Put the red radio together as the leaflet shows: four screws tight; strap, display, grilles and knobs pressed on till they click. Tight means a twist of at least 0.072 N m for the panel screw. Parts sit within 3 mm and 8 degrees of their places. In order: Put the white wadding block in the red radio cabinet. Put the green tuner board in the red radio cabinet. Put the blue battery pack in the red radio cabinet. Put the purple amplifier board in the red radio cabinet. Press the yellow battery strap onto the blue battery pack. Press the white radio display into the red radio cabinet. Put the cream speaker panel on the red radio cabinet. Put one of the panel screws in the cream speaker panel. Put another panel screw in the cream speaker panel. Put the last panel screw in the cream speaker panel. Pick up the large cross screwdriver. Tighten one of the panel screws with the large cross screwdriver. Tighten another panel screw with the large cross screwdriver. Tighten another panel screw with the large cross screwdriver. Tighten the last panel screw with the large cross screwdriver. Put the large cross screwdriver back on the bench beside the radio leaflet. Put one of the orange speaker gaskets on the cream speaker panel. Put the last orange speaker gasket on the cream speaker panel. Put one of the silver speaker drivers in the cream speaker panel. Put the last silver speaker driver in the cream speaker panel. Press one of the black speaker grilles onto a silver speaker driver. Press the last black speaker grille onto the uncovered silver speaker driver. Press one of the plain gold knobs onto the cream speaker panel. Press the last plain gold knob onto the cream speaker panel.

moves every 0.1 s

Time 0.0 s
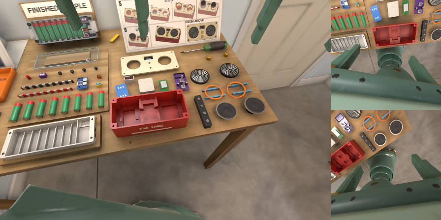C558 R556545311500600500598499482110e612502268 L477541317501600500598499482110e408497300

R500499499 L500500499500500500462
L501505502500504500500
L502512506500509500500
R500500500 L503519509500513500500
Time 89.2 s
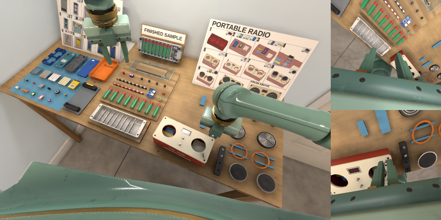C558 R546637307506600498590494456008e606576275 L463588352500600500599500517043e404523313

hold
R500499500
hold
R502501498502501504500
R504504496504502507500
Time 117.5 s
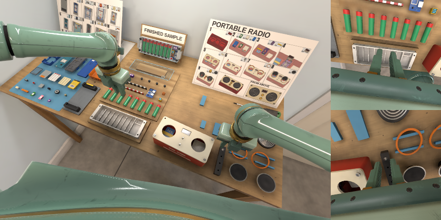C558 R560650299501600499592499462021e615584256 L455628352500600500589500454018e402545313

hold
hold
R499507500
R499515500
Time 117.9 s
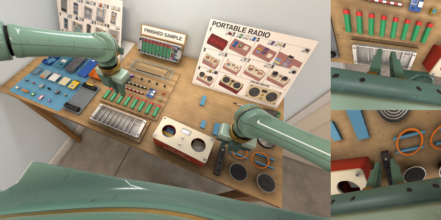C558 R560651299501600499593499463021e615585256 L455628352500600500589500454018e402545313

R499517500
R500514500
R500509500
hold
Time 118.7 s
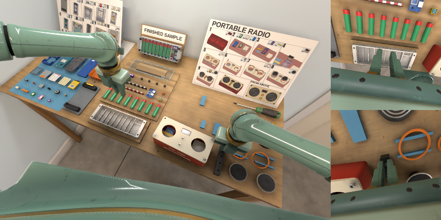C558 R559657299501600499593498463008e613587255 L455628352500600500589500454018e402545313

hold
R500498499
R500490499
R500480500
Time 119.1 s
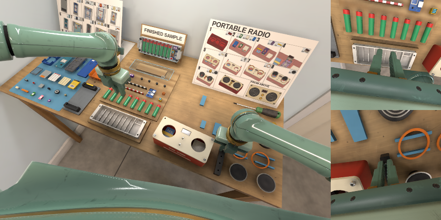C558 R559655299501600499593499463008e613586255 L455628352500600500589500454018e402545313

R500468500
R499458500
R491456503
R482460508499501500500e493489524
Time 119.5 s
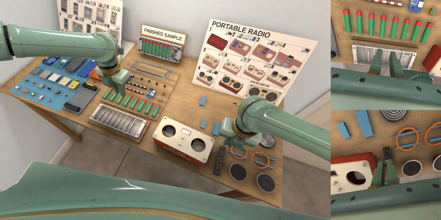C558 R558639300501600500593499463008e616580259 L455628352500600500589500454018e402545313

R469475515499502500500
R458490521
R452497523500502500500
R452499523
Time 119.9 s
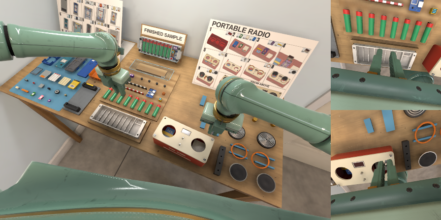C558 R541632309502600498592498460008e603580274 L455628352500600500589500454018e402545313

R453499523501502501500e456505526
R453499523500502501500e454504523
R452499523500502501500e453501521
R453500523501502501500e452499518
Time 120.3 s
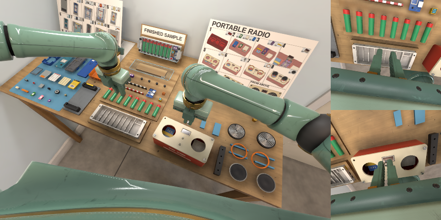C558 R521632319501600498590498457008e583581286 L455628352500600500589500454018e402545313

R454501523501502500500e451498514
R456503522501502500500
R469513515501502501500
R485520507
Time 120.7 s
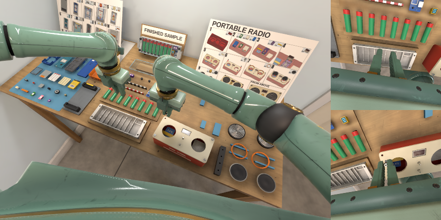C558 R504635328502600498589497454008e563580290 L455628352500600500589500454018e402545313

R495515502
hold
hold
R501501500
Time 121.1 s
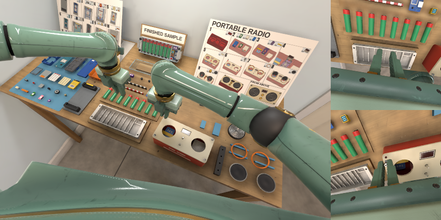C558 R502638329501600499589499454008e561581289 L455628352500600500589500454018e402545313

hold
R502502501501500500500
R503504503502501500500
R502505502
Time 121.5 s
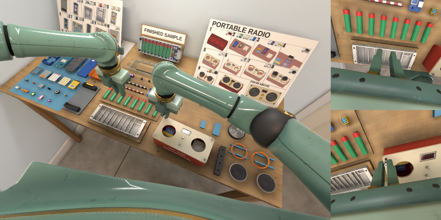C558 R503640330501600500589499454008e562582289 L455628352500600500589500454018e402545313

R501504500
hold
R500500500
hold
hold
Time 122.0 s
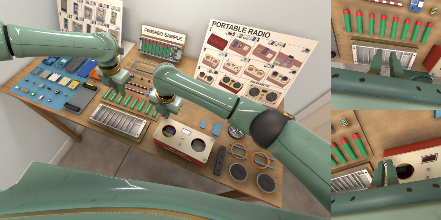C558 R503641330501600500589500454008e561582289 L455628352500600500589500454018e402545313

R500499499
R499500499501499501500
R499504499
R500507499500500500500
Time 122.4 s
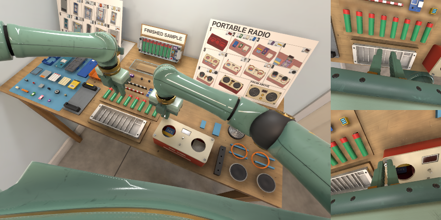C558 R502642330500600501589500454008e562583288 L455628352500600500589500454018e402545313

R500505499
hold
hold
R500502500
R500505500
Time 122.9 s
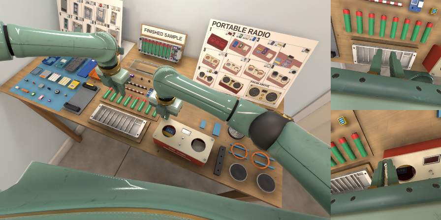C558 R502643330500600501589500454008e561583288 L455628352500600500589500454018e402545313

hold
hold
R500500499500500500539
hold
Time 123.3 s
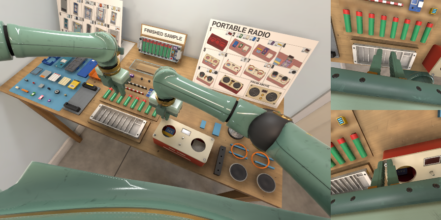C558 R502644330500600501589500454019e561584288 L455628352500600500589500454018e402545313

hold
hold
hold
R500496500
R503492500500499500500
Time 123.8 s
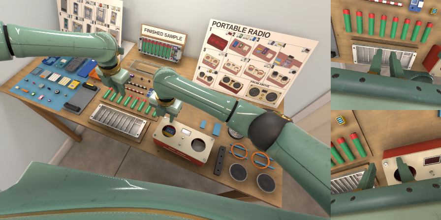C558 R502644330500600501589500454047e561583288 L455628352500600500589500454018e402545313

R515489502500494500500
R528489503500489500500
R537494505500485500500
R542500506500483500500
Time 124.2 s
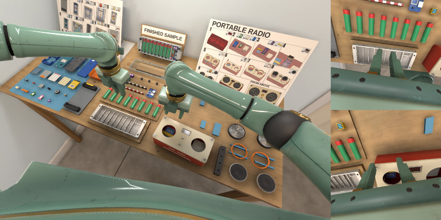C558 R513640331500600501595500468047e571582288 L455628352500600500589500454018e402545313

R543502505500482500500
R543502505500482499500
R544502506500482499500
R545502506500483499500
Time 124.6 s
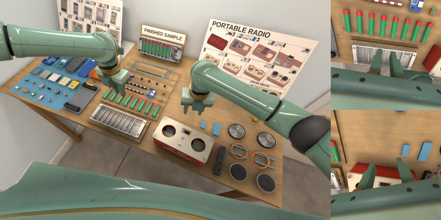C558 R533641333500600500600500495047e585582284 L455628352500600500589500454018e402545313

R544503505500483499500
R544503505500482500500
R544502505500482500500
R544502505501482499500
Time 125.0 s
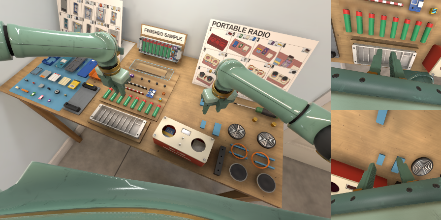C558 R552642336500600500598500522047e596581279 L455628352500600500589500454018e402545313

R544502505501482499500
R543502506500482499500
R543502506500482499500
R543502506501482499500
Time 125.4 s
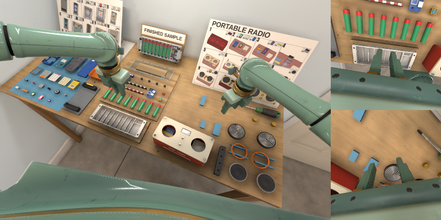C558 R571643338501600500588499548047e604579275 L455628352500600500589500454018e402545313

R544502505501483499500
R544502505500483499500
R543502505500482499500
R544502506500482499500
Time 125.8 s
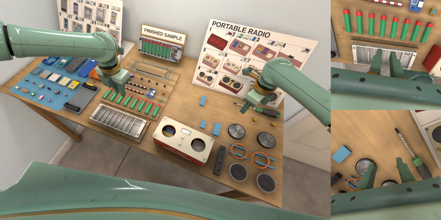C558 R590644340501600500572499570047e609577272 L455628352500600500589500454018e402545313

R544502506501482499500
R544503505501482500500
R543505505500482499500
R540509505500483499500
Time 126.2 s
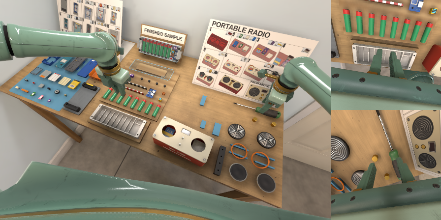C558 R610646343501600500550500587047e610574273 L455628352500600500589500454018e402545313

R527516504501489499500
R514522501501494499500
R504516500
hold
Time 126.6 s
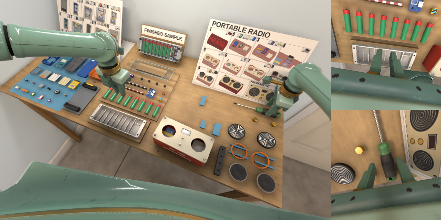C558 R618653344501600500540500592047e606575276 L455628352500600500589500454018e402545313

hold
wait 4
R499499500
hold
hold
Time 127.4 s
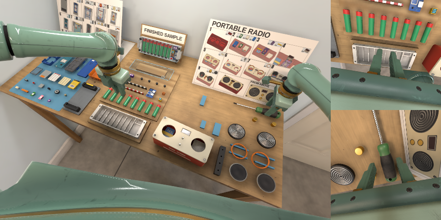C558 R618653344502600500540499592047e606576276 L455628352500600500589500454018e402545313

hold
R499508502499499500500
R499516503498499501500
R498518502
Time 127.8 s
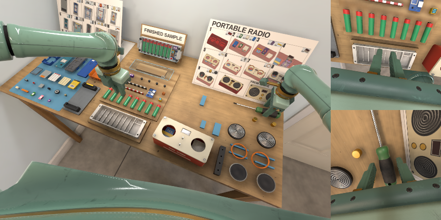C558 R617658345501600498539501592047e601575280 L455628352500600500589500454018e402545313

R499515500
R500508499
L500499499
R500501500
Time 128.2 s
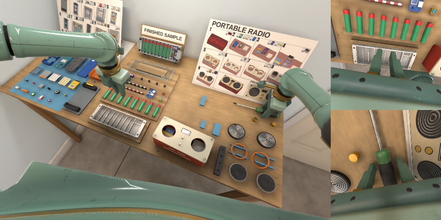C558 R617661345501600499539501592047e596576283 L455628352500600500589500454018e402545313

hold
hold
R501498499499499500500
R502496498
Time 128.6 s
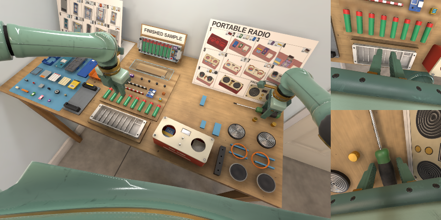C558 R618660345501600498538502592047e595575284 L455628352500600500589500454018e402545313

hold
hold
hold
R500500499500499500460 L506497498500501500540
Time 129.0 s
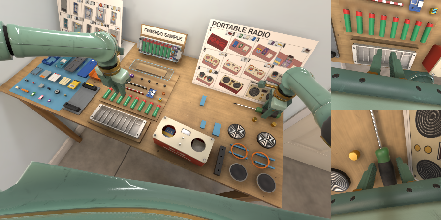C558 R618660345501600498538502592047e596575283 L455628351500600500589500454018e402545313

R500499500500499500460 L512493497500503500540
R500494500500500500460 L514492496500503500540
R500487500500500499490 L515492496500503500510
R497481499503496497490 L516491495500503500500
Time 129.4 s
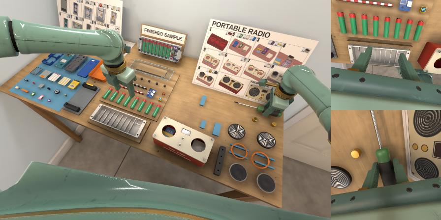C558 R617657345502600498537501593031e599575281 L462625350500600500586500450060e405543314

R492478498507491495490 L519490494500503500500
R488481496508489493500 L520489494500504500500
R486486496509487492500 L521488494500504500500
R485488496509486492500 L521489495500504500500
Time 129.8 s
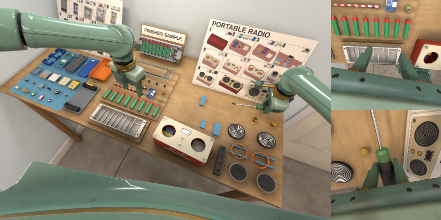C558 R612649343513598512518485597031e612577268 L471620348500600500583500445060e409541317

R485487497509487493500 L521489495500504500500
R485488497510487492500 L521488494500504500500
R485488497510487492500 L522488494500504500500
R485487497510487492500 L522489494500504500500
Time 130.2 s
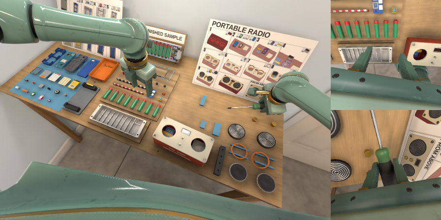C558 R605644342520593530496470595031e618577260 L480615345499600500580501440060e416539320

R485488497509487491500 L521489494500504500500
R485488497510486491500 L521489494500504500500
R485487497510486492500 L521489495500504500500
R484487497509487492500 L521489494500504500500
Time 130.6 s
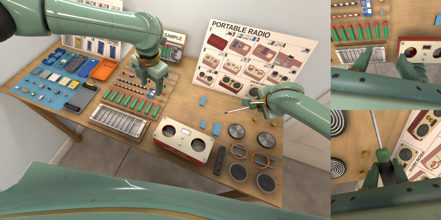C558 R599639341524585548472459587031e621577255 L490611343499600501576501435060e423536322

R484487497509487491500 L521488494500504500500
R484487497510487492500 L521488494500504500500
R484487496510487492500 L521489495500504500500
R483487496510487491500 L522489494500504500500
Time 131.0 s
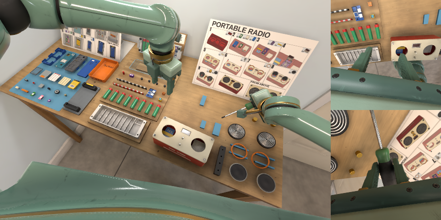C558 R591633340523574564450453572031e623577250 L499606341499600500572501430060e431533323

R483486497510487491500 L522489494500504499500
R483487496510486492500 L521489494500504499500
R483487496510486492500e505496494 L521488495500504500500
R483486496510487491500 L521488495500504500500
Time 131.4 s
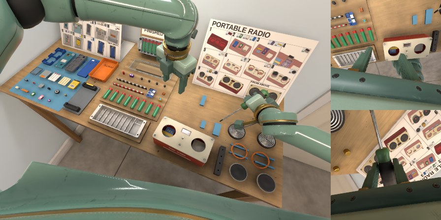C558 R584627338517560578430451553031e624577247 L509600338500600500567500426060e439531324

R483486497510487492500 L521489494500504500500
R482487496509487492500 L521489494500504500500
R482487495509487491500 L521489495501504500500
R482486495510486491500 L522489494500504500500
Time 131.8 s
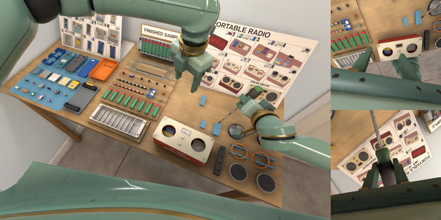C558 R576622337507547588416456530031e625576245 L518596336499600501562501422060e448528324

R482487495510486492500 L522489494500504500500
R481487495510487492500 L521489494500504500500
R481486495510487492500 L521488495500504499500
R481486495510486492500 L521488495500504499500
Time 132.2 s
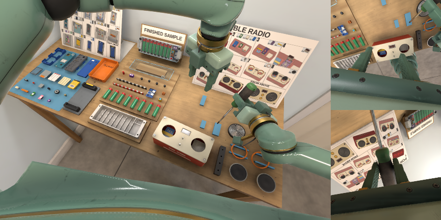C558 R567616335493533594407464506031e626575243 L528591334500600500558500418060e457526322

R482486495510486492500 L521489494501504500500
R481486494510487492500 L521489494500504500500
R481487493509487491500 L521489494500505500500
R481487494509487491500 L521489494500504500500
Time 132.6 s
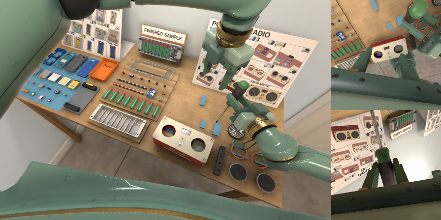C558 R559610332477522595404478482031e628574242 L537586331499600500552500414060e466525319

R481487494510486492500 L520489495501504500500
R481487494510486492500 L517491496501503500500
R481487493510486492500 L514492496500503500500
R483489494508488493500 L512493496
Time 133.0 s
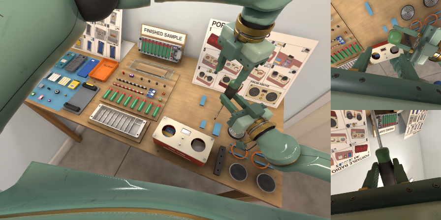C558 R551605330460512591408494460031e628572242 L545582329499600500548501412060e474524316

R486491495507491494500 L512494497500502499500
R492494497504494496500 L507496498
hold
L500499500
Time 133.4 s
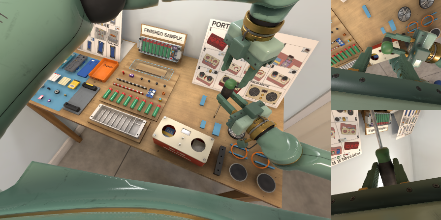C558 R548603329454510588412500453031e629571242 L547581329500600500546500411060e477523315

hold
hold
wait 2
L501509499
L503519498
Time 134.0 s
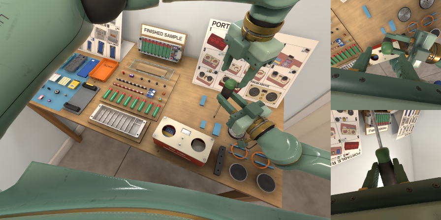C558 R548603329454510588411500454031e629571242 L548582329500600500546500411060e477524315

L503524498
R500499499 L501524499
L499523499
L499520499
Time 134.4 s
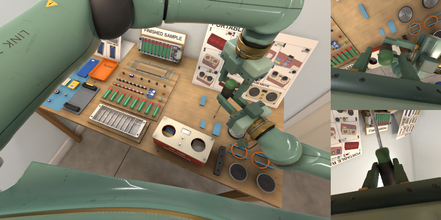C558 R548603329454510588411500454031e629571242 L548593328500600500547500412060e478531315

L500511499
hold
hold
hold
hold
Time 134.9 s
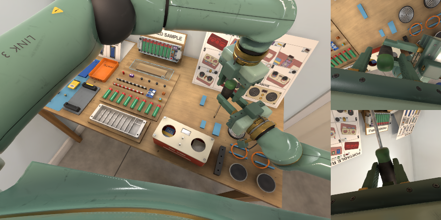C558 R548603329454510588411500454031e629571242 L548596328500600500547500412060e478533315

hold
L500500500500501500460
L500500500500501500460
L500500499500500500460
L499499499501500500490
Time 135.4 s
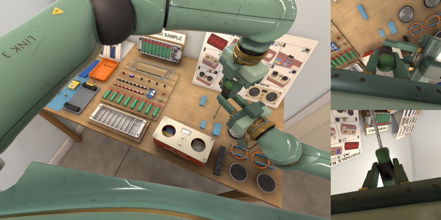C558 R548603329454510588411500454031e629571242 L548596328500600500546501411029e478533315

L499499499500500500490
L500500500500500500490
L500500500
hold
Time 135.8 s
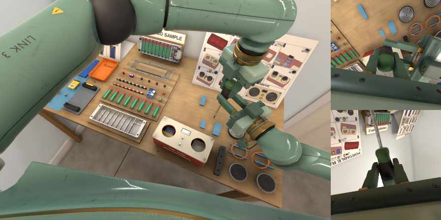C558 R548603329454510588411500454031e629571242 L548596328500600501546501411029e478533315

hold
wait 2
R499500500500500500519
hold
hold
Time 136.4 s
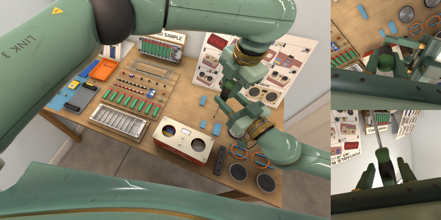C558 R548603329454510588411500454050e629571242 L548596329500600501546501411029e478533315

R500499499
R504499493e503495496
R509498482e508489486
R514497471e511485477
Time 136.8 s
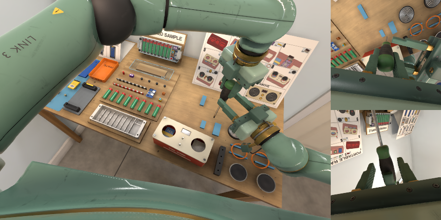C558 R551603323454510588411500454050e630569239 L548597329500600501546501411029e478533315

R518497464
R519497463 L497499493500498500500
R519497462 L493499482500494500500
R517497465 L489500470500490500500
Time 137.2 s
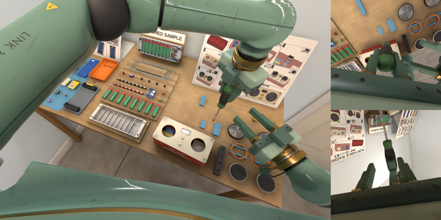C558 R559601307454510588411500454050e636560226 L547597323500600501551501414029e476532316

R515497470 L486500461500488500500e490482503
R510498479 L485501456499487500500
R504499490 L484501454499486500500
L484501454499485500500
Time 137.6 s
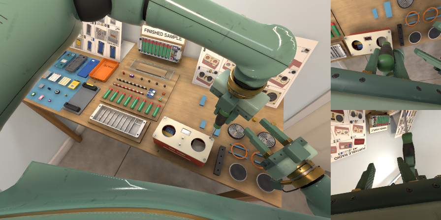C558 R563601300454510588411499454050e637553220 L540597304500600502568501426029e473524317

L484500455499485500500
L486503461499488501500
L490507472499492501500
L495507484499495500500
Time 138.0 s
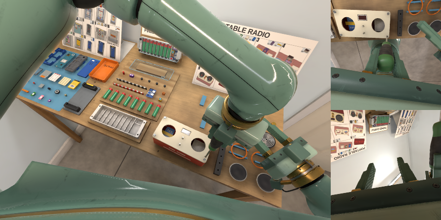C558 R563601300454510588411499454050e637553220 L535600290499600501579501438029e474519315

L498503494
hold
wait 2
L500500500
R500500500501500499500
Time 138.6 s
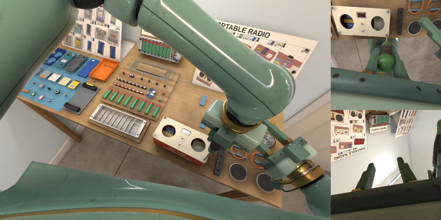C558 R563601300454510588411499454050e637553220 L535600289500600500579501439029e474519315

R499501499503497496500 L500503501
R497503497505494492500 L500506502
R497505497508493489500 L500508502
R496506497509492488500 L500509501500501500500
